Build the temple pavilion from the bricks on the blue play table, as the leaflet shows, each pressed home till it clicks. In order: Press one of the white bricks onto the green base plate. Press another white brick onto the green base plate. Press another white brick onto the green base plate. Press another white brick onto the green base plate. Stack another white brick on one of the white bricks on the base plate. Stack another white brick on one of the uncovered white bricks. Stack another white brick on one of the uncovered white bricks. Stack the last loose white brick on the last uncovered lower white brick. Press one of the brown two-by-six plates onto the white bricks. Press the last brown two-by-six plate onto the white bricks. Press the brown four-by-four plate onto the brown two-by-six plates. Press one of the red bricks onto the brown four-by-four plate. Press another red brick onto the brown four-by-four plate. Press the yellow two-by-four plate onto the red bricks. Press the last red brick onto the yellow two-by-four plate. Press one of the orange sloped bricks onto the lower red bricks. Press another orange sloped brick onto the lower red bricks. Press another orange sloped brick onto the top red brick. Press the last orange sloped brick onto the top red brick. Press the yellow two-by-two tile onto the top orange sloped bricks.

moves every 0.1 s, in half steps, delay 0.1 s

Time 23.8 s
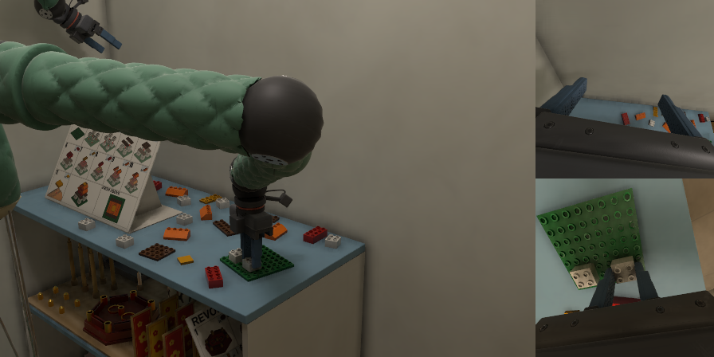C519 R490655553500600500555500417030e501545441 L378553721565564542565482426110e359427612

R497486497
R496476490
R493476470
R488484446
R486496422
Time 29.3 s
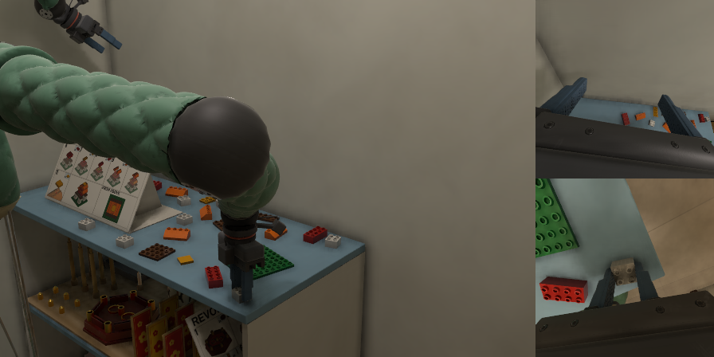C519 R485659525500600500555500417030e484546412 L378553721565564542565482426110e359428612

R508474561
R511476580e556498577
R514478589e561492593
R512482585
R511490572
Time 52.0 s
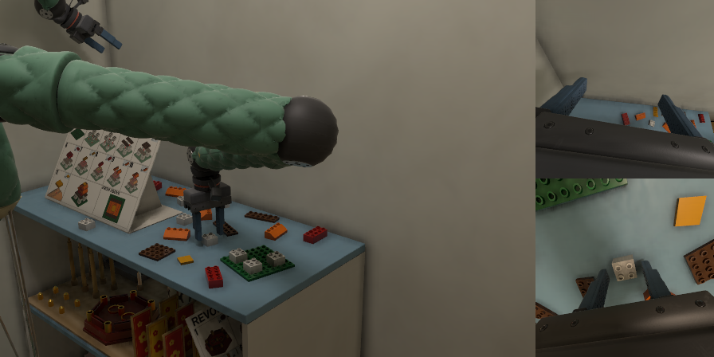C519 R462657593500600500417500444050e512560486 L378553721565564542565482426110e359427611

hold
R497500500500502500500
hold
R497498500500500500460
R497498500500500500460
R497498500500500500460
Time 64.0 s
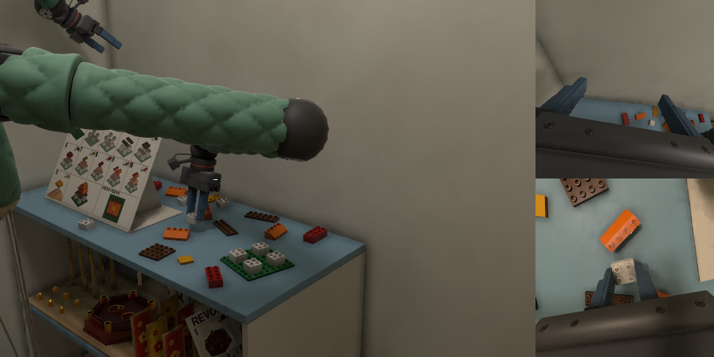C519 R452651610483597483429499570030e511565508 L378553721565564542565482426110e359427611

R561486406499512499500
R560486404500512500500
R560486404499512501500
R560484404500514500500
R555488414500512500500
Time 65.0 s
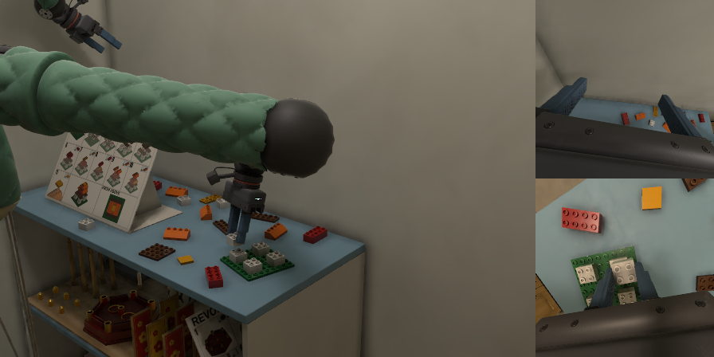C519 R481648568480597486444500583030e507555456 L378553721565564542565482426110e359428612

R499508499
hold
hold
hold
hold
hold
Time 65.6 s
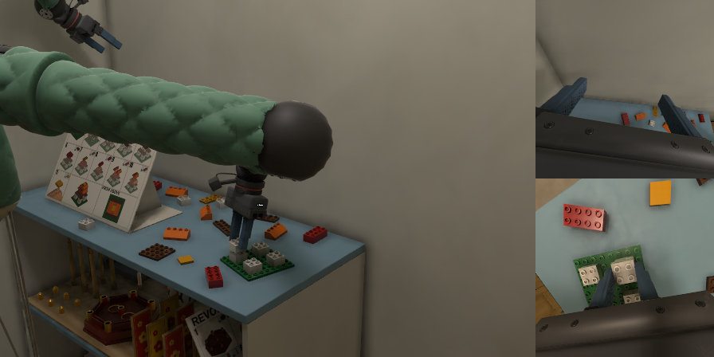C519 R481650566480597486444500583030e506556455 L378553721565564542565482426110e359428612

R497496503
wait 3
R499498499
R499502499
R499504499
R497506500
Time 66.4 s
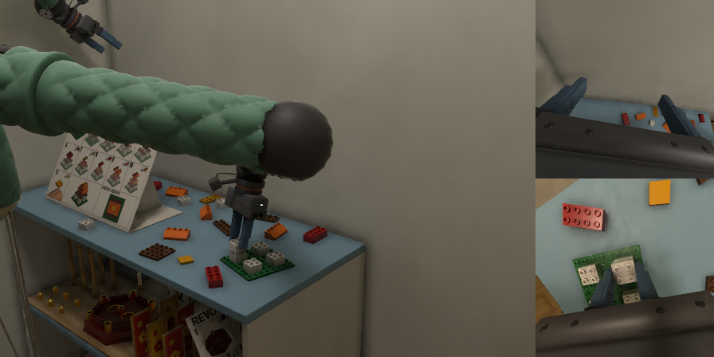C519 R481651567480597486444500583030e507556456 L378553721565564542565482426110e359428612

R497508500
R497512500
R497514500
R497514500
hold
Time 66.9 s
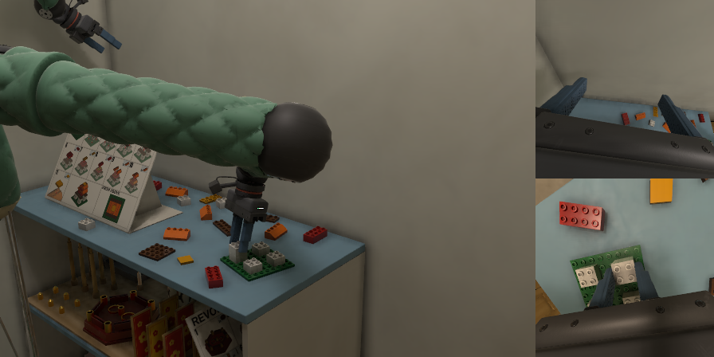C519 R481652567480597486444500583031e507557456 L378553721565564542565482426110e359428612

hold
R497506500
R497502500
R497500500
hold
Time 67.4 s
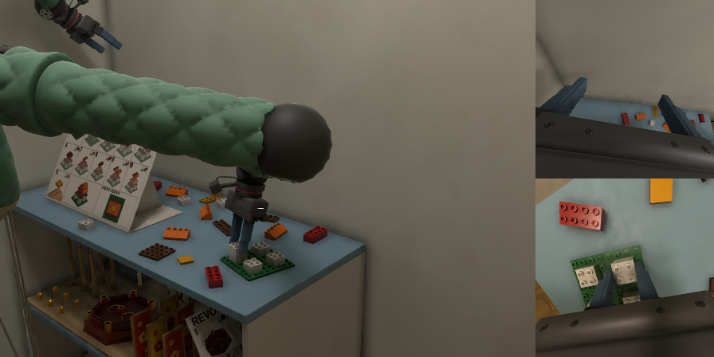C519 R481652567480597486444500583030e507557456 L378553721565564542565482426110e359428612

hold
R496500499500500500514
R497500500500500500512
hold
hold
hold
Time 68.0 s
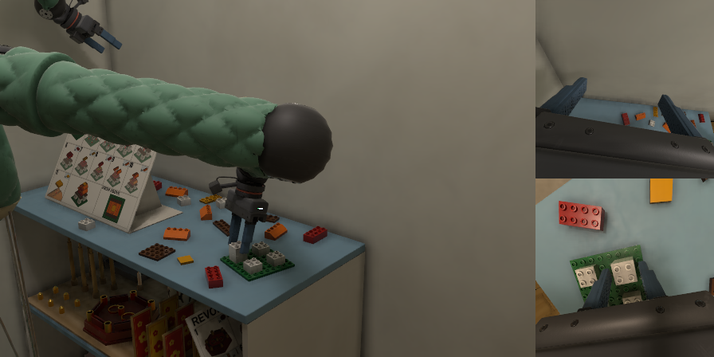C519 R481653567480597486444500583042e507557456 L378553721565564542565482426110e359428612

hold
R496488499
R497472500
R494456509
R488444521
R475448546501500499508
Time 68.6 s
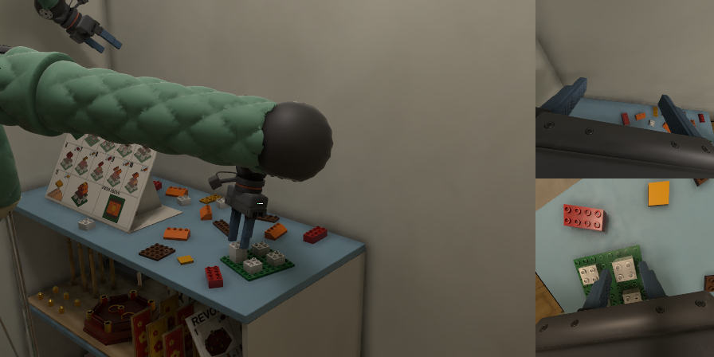C519 R481650567480597486444500583042e507556456 L378553721565564542565482426110e359428612

R463462575504502496500e521498576
R452480598504502493500
R448490608504502493500
R446500607504500493500
R446500607504500493500e513518621
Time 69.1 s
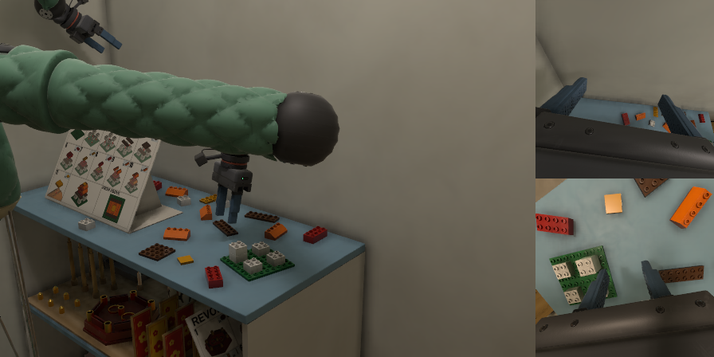C519 R472641587484598489445500584050e511556474 L378553721565564542565482426110e359427612

R448498605504502493500e507514624
R446498610507502493500e502514624
R448500608507502493500
R448502608506502491500
R448502608504502493500
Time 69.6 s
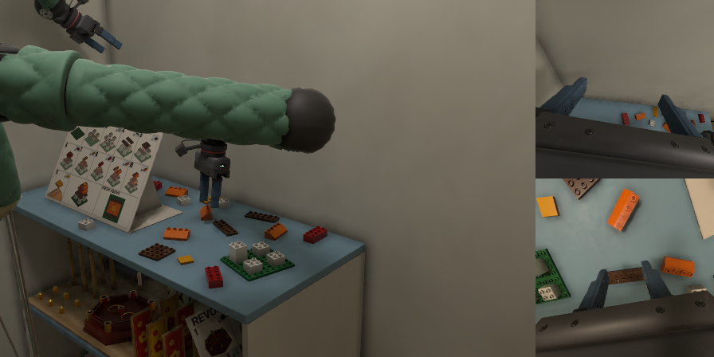C519 R459641614489599493446500584050e513559504 L378553721565564542565482426110e359427611

R445500608506500494500e478516623
R448500605507500493500e472512621
R446500610506500491500e468510622
R449504604504502493500
R450510600504502493500
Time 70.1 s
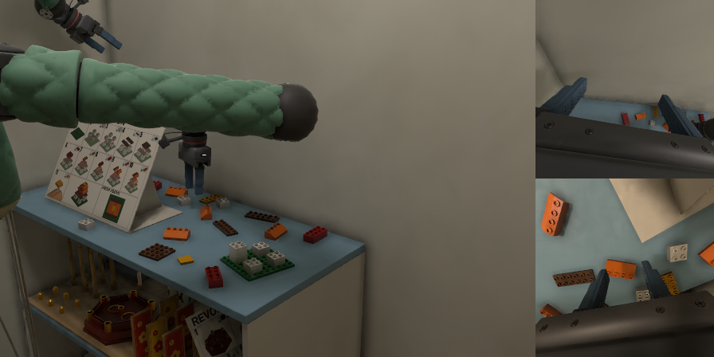C519 R446642642495600497447500585050e507562535 L378553721565564542565482426110e359427611

R459518583506502494500
R467526566504500496500
R479528541503500497500
R488526521
R496516507
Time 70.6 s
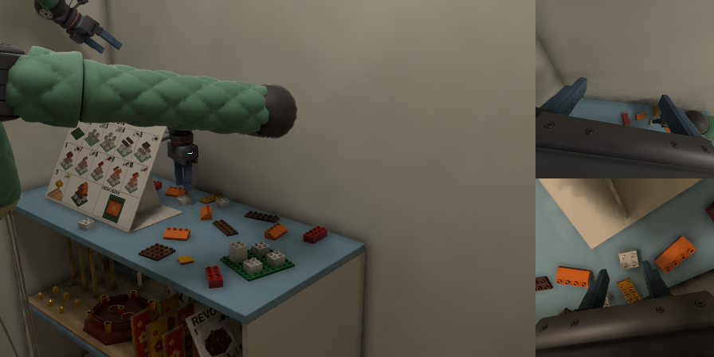C519 R437648662500600499448500585050e498567555 L378553721565564542565482426110e359427611

hold
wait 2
R499498499
hold
R500500497
hold
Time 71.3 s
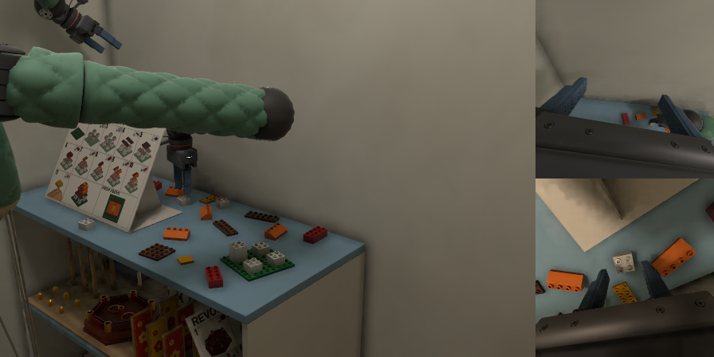C519 R436651663500600500448500585050e498568556 L378553721565564542565482426110e359427611

hold
hold
R499508499
R499520499500502500500
R499530499
R499532499501502499500e490518510
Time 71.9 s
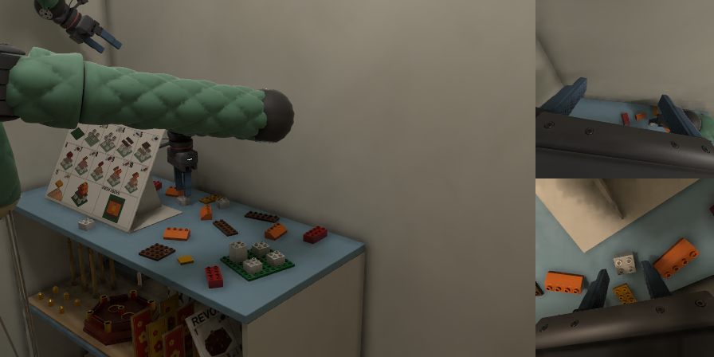C519 R437653663500600500448500585050e497570556 L378553721565564542565482426110e359427611

R497526497
R499516499
R499508499
hold
hold
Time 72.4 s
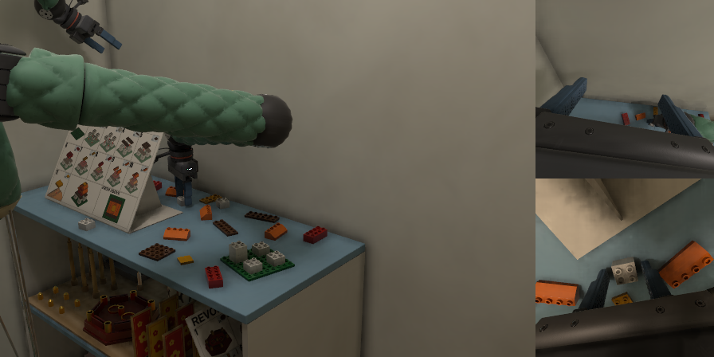C519 R437659663500600500449500586050e496572556 L378553721565564542565482426110e359427611

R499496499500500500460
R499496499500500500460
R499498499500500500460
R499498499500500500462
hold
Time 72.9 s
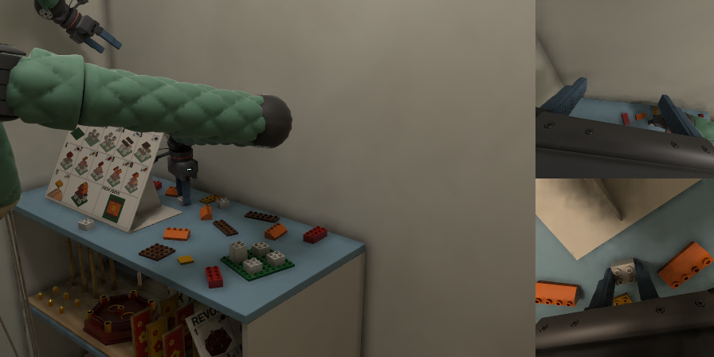C519 R437659663500600500449500586031e496572556 L378553721565564542565482426110e359427611

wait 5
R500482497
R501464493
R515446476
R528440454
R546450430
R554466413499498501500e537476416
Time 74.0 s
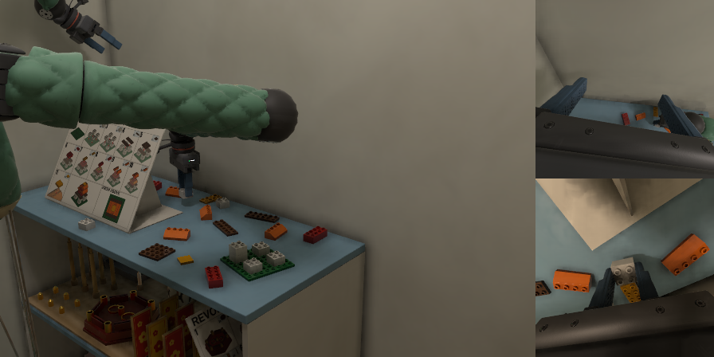C519 R440650658500600501449500586031e500567550 L378553721565564542565482426110e359427611

R564482403
R565490402
R561498403499498499500
R562498404e521488401
R564498403500498500500e517486397
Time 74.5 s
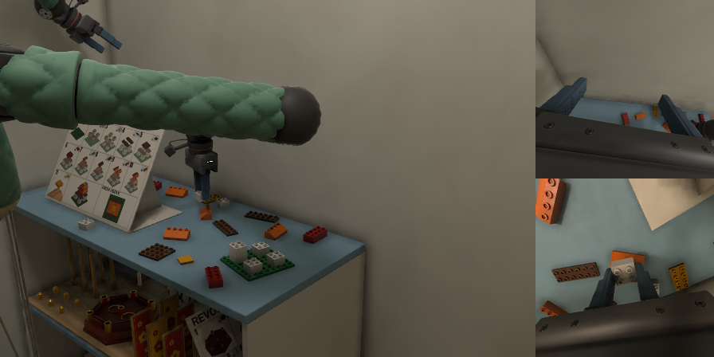C519 R455646635500600500448500585030e509563524 L378553721565564542565482426110e359427611

R561496403500498500500e514486391
R561496403e508488394
R562496404499498499500
R562496404
R561498406500498500500
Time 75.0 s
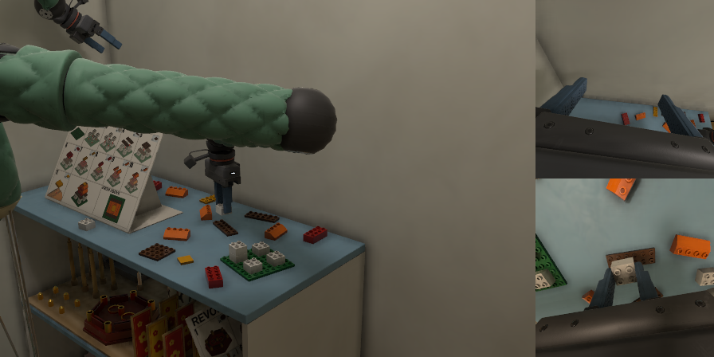C519 R472646610500600501446500584030e513558495 L378553721565564542565482426110e359427611

R562498404500498500500e490486393
R561498406e486484403
R557500410e483488408
R551504419e482492421
R540510436499498499500e485498441
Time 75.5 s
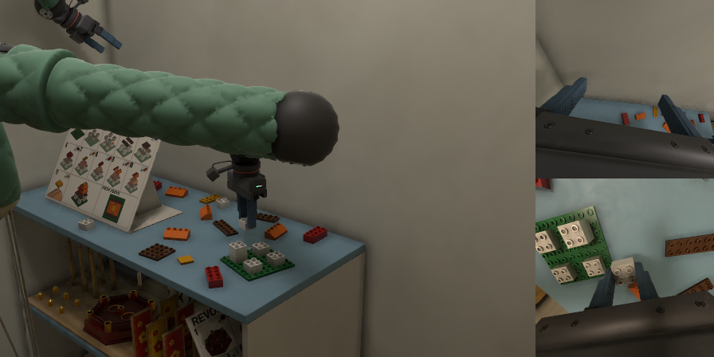C519 R488646586500600501445500584030e510554467 L378553721565564542565482426110e359427612

R529514453e490500462
R515516476e496506487
R506516491e500508503
R497510500e503506508
Re503504508
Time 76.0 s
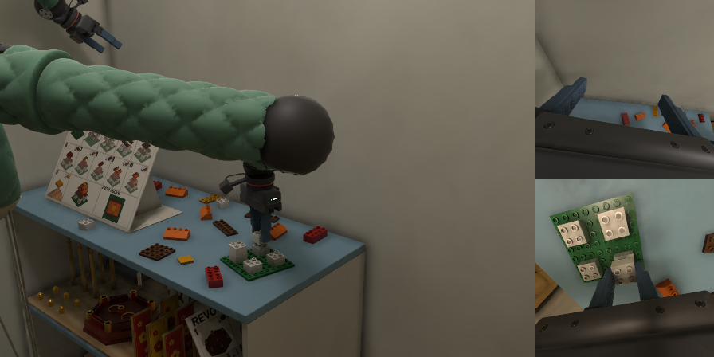C519 R495650575501600500444500583030e507554457 L378553721565564542565482426110e359427612

hold
hold
hold
hold
hold
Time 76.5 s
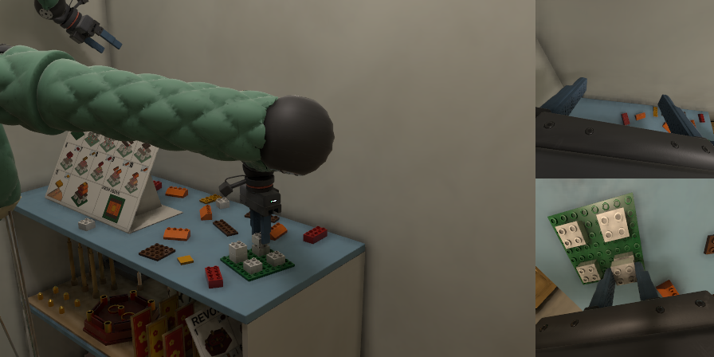C519 R495651575501600500444500583030e507554457 L378553721565564542565482426110e359427612

R497496503
hold
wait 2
R496498499
R496500499501500501500
R497502500
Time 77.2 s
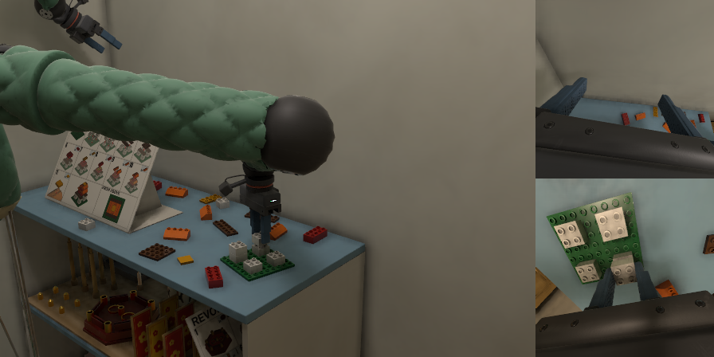C519 R495651576501600500444500583030e507554457 L378553721565564542565482426110e359427612

R499504499
R497508500
R497512500
R497514500
R497516500
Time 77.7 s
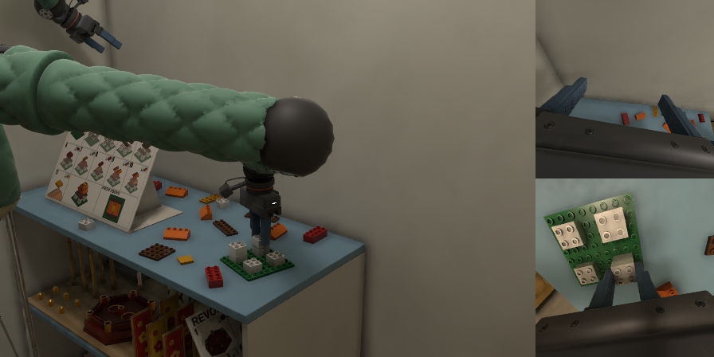C519 R495652575500600501444500583030e507555457 L378553721565564542565482426110e359427612

hold
hold
R497506500
R497502500
R497500500
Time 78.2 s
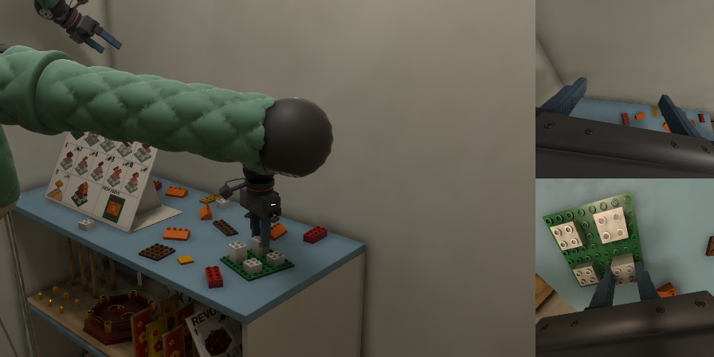C519 R495653576500600500444500583030e507555457 L378553721565564542565482426110e359428612

hold
hold
R497500500500500500515
R497500500500500500512
hold
hold
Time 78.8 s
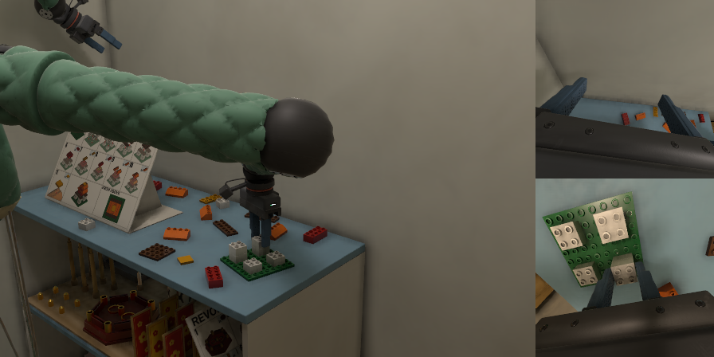C519 R495653576500600500444500583045e507555457 L378553721565564542565482426110e359428612

R497488500
R497472500
R493448502
R485426504500498500500e503474503
R462422513500496500508e506476514
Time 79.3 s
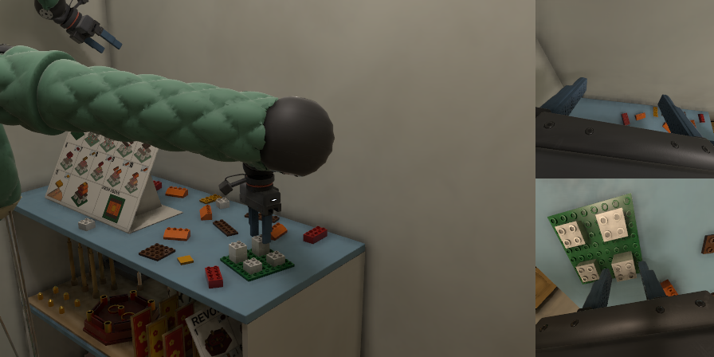C519 R494649576500600500444500583042e507554456 L378553721565564542565482426110e359427612

R432436524500492500500
R407460535500490500500
R393480541499490499500
R387496541497490500500e521514582
R385502541499490501500e518516590
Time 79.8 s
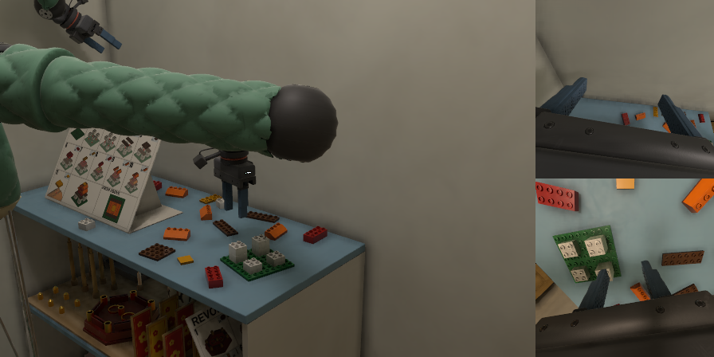C519 R477636582501600500439500579050e509551464 L378553721565564542565482426110e359427612

R387504541500490500500e515520593
R386506540500490500500e511526600
R386506540500488500500e509524606
R385506541501488501500e503526612
R386506543501490501500e497530615
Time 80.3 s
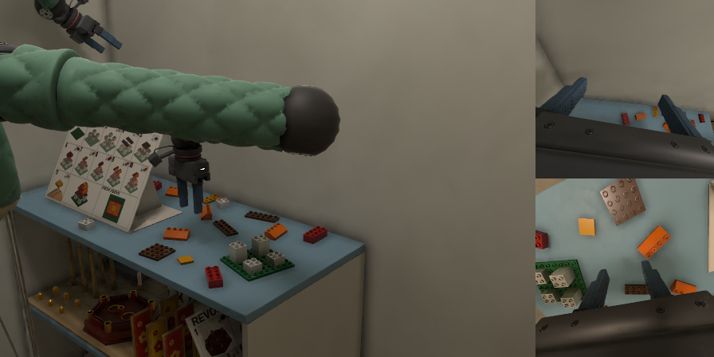C519 R449637593501600500432500573050e513556488 L378553721565564542565482426110e359427611

R387508541500490500500e493534616
R386506543500490500500e485534625
R387506541500490500500e480530623
R387506538500490500500e472532623
R389506540500488500500e466534621
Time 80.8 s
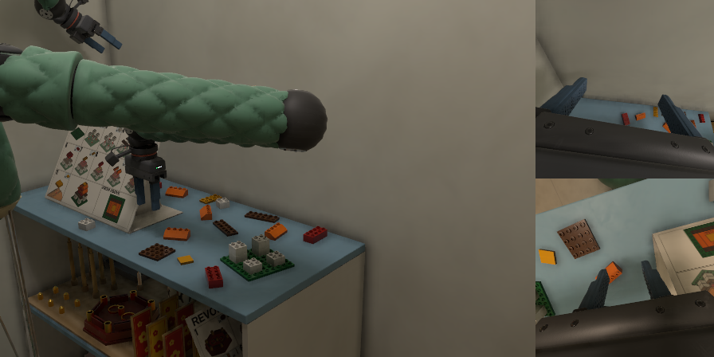C519 R420640604500600500426500567050e510563520 L378553721565564542565482426110e359427611

R387506541500488500500e459534622
R387506541500490500500e452532621
R389510540500490500500e446534615
R394516537501490501500e443534604
R411522531501492501500
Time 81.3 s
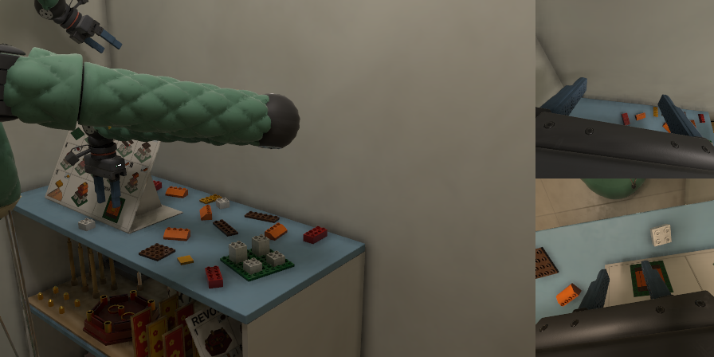C519 R392642614501600500420501559050e499572552 L378553721565564542565482426110e359427611

R432528524500496500500
R456530513500498500500
R477526506
R492518500
hold
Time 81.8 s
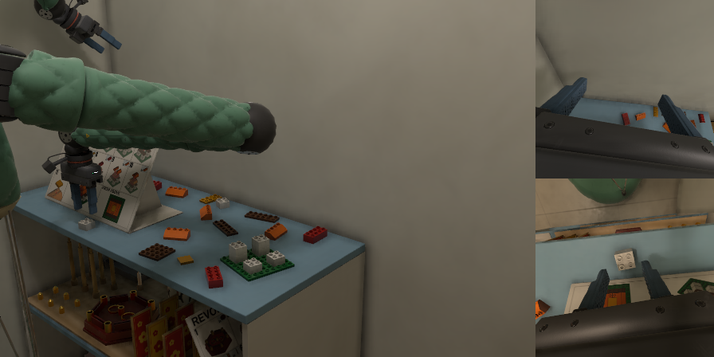C519 R376649620500600500417501556050e488579567 L378553721565564542565482426110e359427611

hold
hold
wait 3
R500498497
R501498496
hold
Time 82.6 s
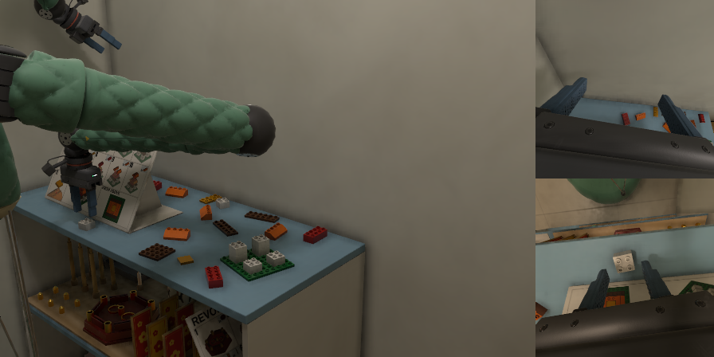C519 R376650620500600500417500556050e488580567 L378553721565564542565482426110e359427611

hold
hold
R499508499
R499520499
R499532499
